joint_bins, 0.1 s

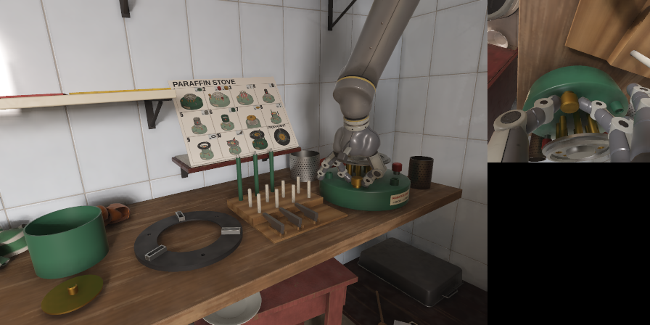R joints -23 32 -8 115 -44 28 6, 609 72 94, 30 -24 -92, 78 61 10, 25, tips 0 -24 175, 30 100 174, 0 25 178, -30 105 172. Torso joints 805. Base. Camera -77 487 355, 96 -12 -25, -14 -99 -6

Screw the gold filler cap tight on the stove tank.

128 128 128 128 129 128 129 17 128 128 128 128 127 128 128 128 128 128 128 128 128 128 128 128
